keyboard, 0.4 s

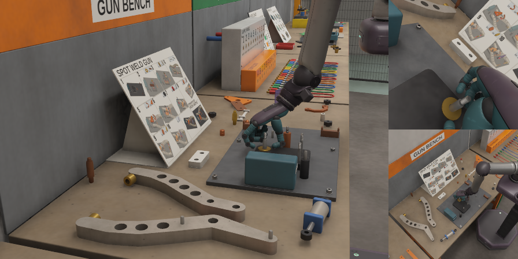R 188 459 1169, -4 99 -10, -100 -4 -4, 30, tips 15 15 107, 16 77 108, 6 44 76, -10 40 65, -21 39 59. Base. Camera 487, 0 32 95, 100 1 0

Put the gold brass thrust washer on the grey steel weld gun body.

> r20 z3 thumb 2 -1 -1 middle 0 0 -1
